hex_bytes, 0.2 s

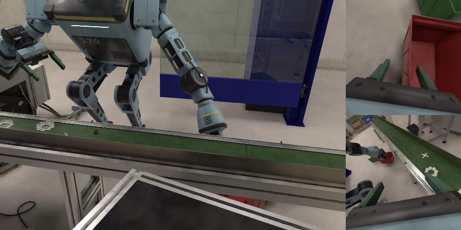R -475 345 1061, 71 60 -37, -54 12 -83, 110. L 293 816 1030, 44 87 24, 52 -2 -86, 70. Camera 912, 1 44 90, 100 -2 0

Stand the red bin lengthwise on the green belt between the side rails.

8008008008008008000007FB7FE801800800800B9A
